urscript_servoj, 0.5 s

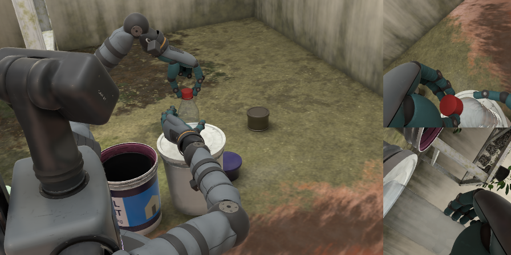R joints 79 -21 -94 68 2 0 -9, 360 401 338, 62 78 -9, -79 62 -1, 67, tips 15 6 125, 21 87 125, 3 88 126, -12 88 122, -27 87 110. L joints -41 89 83 103 91 -95 12, 366 407 427, 0 0 -100, -100 0 0, 24, tips 15 -28 124, 23 -68 125, 6 -67 125, -10 -43 56, -22 -42 51. Torso joints 5. Camera 132 -583 927, 20 83 -52, 95 -28 -9
servoj([1.3731, -0.3659, -1.6472, 1.1799, 0.0432, -0.0071, -0.1633]) # right
rq_move(78) # right
set_thumb([0.015, 0.006, 0.125]) # right
set_index([0.021, 0.087, 0.125]) # right
set_middle([0.003, 0.088, 0.126]) # right
set_ring([-0.012, 0.088, 0.122]) # right
set_little([-0.027, 0.087, 0.110]) # right
servoj([-0.7118, 1.5535, 1.4411, 1.8034, 1.5859, -1.6540, 0.2161]) # left
rq_move(190) # left
set_thumb([0.015, -0.028, 0.124]) # left
set_index([0.023, -0.068, 0.125]) # left
set_middle([0.006, -0.067, 0.125]) # left
set_ring([-0.010, -0.043, 0.056]) # left
set_little([-0.022, -0.042, 0.051]) # left
set_torso([0.005])

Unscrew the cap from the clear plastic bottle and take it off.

set_middle([0.004, 0.088, 0.126]) # right
set_ring([-0.012, 0.089, 0.122]) # right
set_little([-0.027, 0.089, 0.109]) # right
servoj([-0.7035, 1.5255, 1.4460, 1.8361, 1.5723, -1.6393, 0.2153]) # left
rq_move(231) # left
set_thumb([0.016, -0.049, 0.117]) # left
set_index([0.022, -0.057, 0.122]) # left
set_middle([0.006, -0.056, 0.121]) # left
set_ring([-0.010, -0.043, 0.055]) # left
set_little([-0.021, -0.041, 0.051]) # left
